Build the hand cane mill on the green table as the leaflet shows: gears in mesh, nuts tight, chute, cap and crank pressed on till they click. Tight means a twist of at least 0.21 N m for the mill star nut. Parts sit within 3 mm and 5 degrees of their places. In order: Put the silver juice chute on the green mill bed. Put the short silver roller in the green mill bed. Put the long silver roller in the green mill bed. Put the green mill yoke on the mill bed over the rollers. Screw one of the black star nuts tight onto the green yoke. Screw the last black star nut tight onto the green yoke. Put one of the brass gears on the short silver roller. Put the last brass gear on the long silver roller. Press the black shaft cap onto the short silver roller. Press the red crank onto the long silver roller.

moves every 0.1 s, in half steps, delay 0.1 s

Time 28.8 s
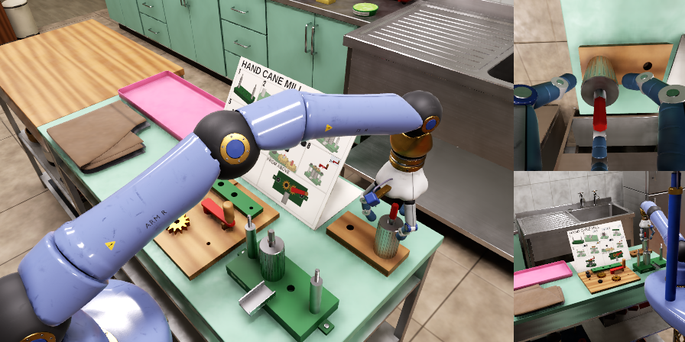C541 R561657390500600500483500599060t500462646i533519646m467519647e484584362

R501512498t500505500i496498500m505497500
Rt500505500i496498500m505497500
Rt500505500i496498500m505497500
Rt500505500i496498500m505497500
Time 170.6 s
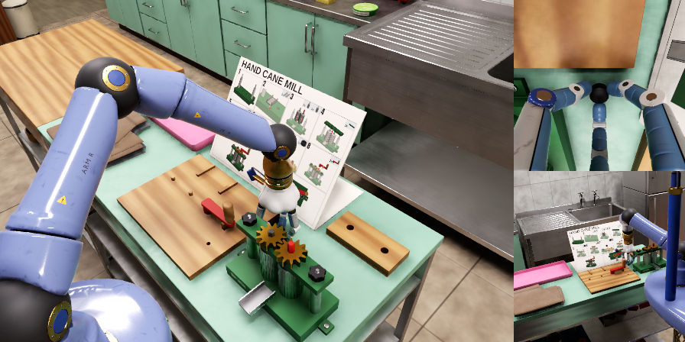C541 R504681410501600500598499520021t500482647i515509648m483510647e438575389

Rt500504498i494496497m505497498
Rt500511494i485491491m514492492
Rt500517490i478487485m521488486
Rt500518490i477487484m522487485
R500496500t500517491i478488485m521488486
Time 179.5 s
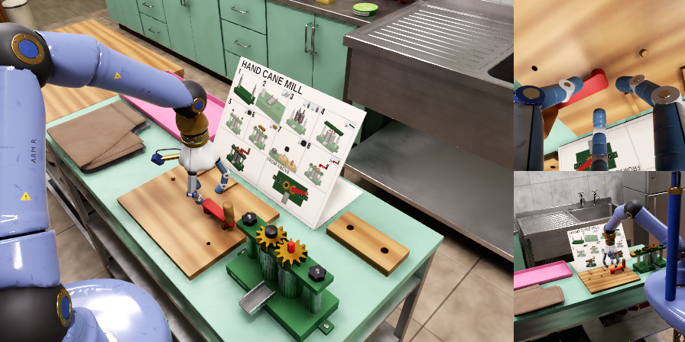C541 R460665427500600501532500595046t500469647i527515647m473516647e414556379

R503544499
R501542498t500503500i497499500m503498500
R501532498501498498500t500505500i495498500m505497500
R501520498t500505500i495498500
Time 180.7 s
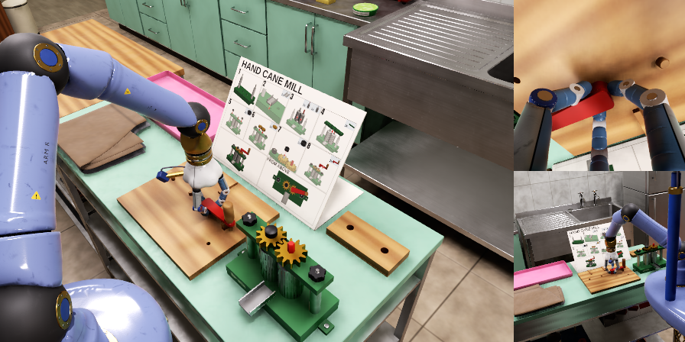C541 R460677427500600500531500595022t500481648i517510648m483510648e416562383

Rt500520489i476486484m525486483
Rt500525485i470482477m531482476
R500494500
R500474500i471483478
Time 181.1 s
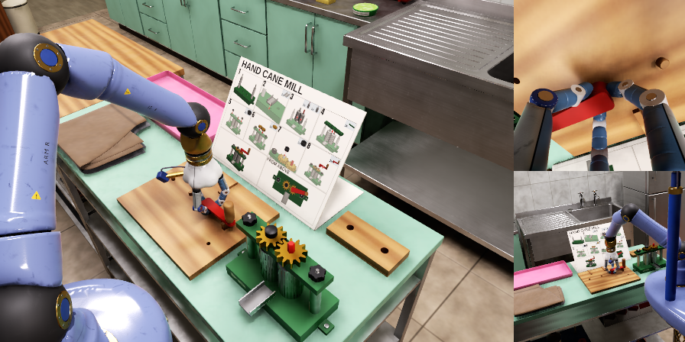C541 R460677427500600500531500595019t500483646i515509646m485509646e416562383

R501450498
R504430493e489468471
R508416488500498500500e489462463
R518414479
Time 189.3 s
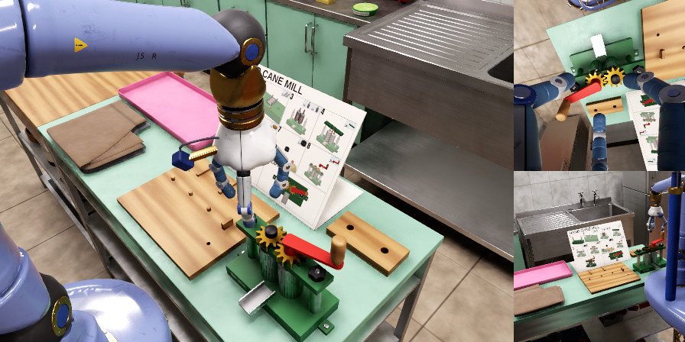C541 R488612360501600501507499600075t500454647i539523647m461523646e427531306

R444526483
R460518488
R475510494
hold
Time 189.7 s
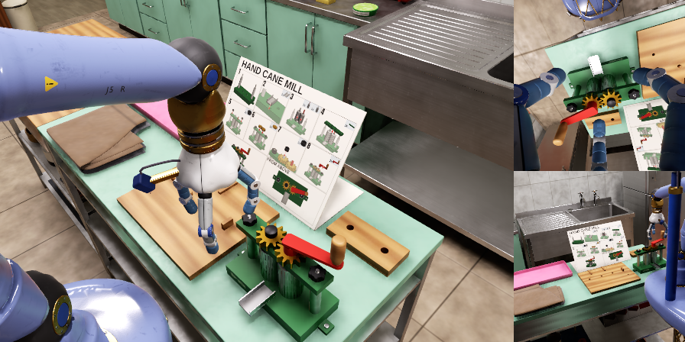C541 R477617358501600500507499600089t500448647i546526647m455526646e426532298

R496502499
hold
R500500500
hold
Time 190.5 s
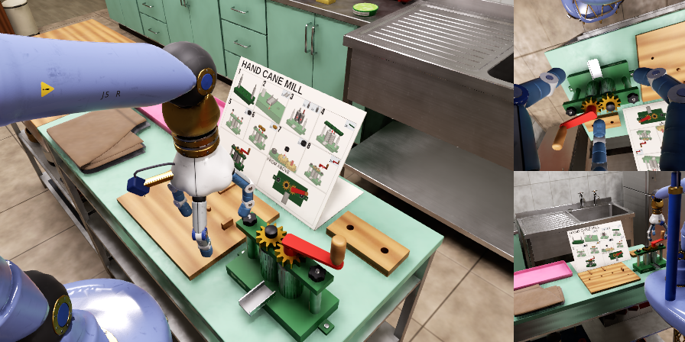C541 R476617357500600500507500600089t500447647i546526647m454526646e426532297

hold
hold
hold
hold
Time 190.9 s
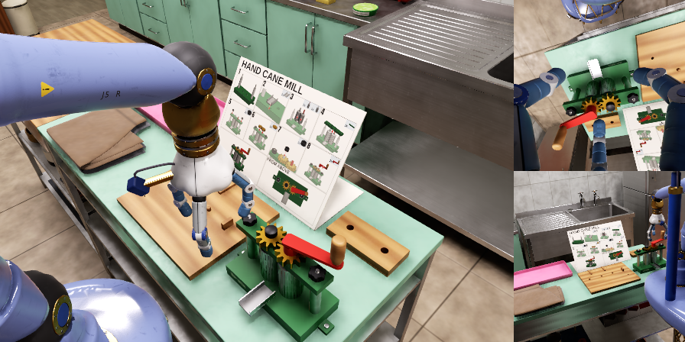C541 R476617357500600500507500600089t500447647i546526647m454526646e426532297

done
